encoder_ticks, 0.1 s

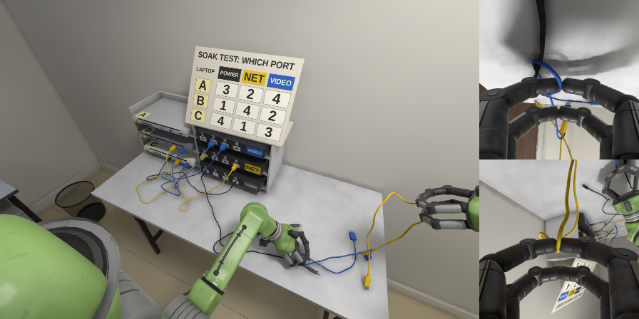R joints 27 7 76 46 114 -146 -89, 581 -237 1117, 38 67 -64, -87 50 0, 0, tips 18 -8 131, 18 7 131, -18 5 131, -18 -5 131. L joints -9 -16 42 77 71 -100 -123, 491 -29 830, 19 -68 -71, 97 26 0, 1, tips 19 9 131, 18 -7 132, -18 -7 132, -18 6 132. Torso joints 686. Base. Head 25 41. Camera 110 34 1541, 68 32 -66, 42 -91 0
2356,2125,2908,2571,3344,390,1035,0,18,-8,131,18,7,131,-18,5,131,-18,-5,131,1950,1869,2525,2922,2861,910,646,1,19,9,131,18,-7,132,-18,-7,132,-18,6,132,686,0,0,2048,2331,2518

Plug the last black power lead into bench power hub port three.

2356,2125,2909,2571,3344,389,1036,0,18,6,122,18,-14,117,-18,-15,117,-18,14,117,1950,1869,2525,2922,2861,910,646,0,19,8,130,18,-5,131,-18,-1,130,-18,1,130,686,0,0,2048,2330,2518
